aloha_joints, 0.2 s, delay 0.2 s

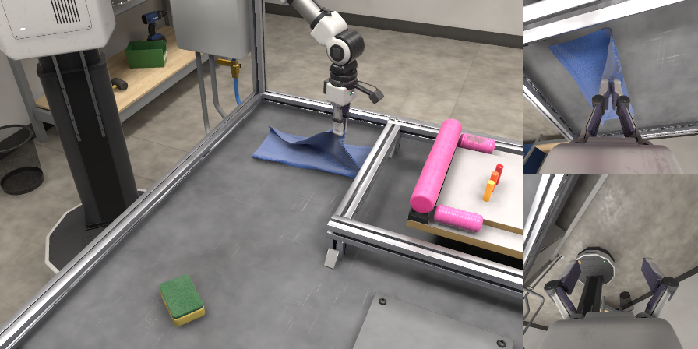R joints 119 0 68 0 -50 0, 679 -247 214, 0 0 -100, 0 -100 0, 96. L joints 108 43 49 -15 -55 -2, 574 658 137, 1 0 -100, 51 -86 0, 4. Torso joints 730. Camera 1559 158 824, -77 22 -60, 30 95 -4
[1.888, 0.746, 0.862, -0.255, -0.952, -0.038, 0.04, 2.072, 0.002, 1.191, -0.001, -0.880, -0.001, 1.00, 0.730]

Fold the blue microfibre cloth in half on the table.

[1.846, 0.836, 0.742, -0.234, -1.001, 0.077, 0.01, 2.071, 0.001, 1.189, -0.001, -0.880, 0.000, 1.00, 0.730]
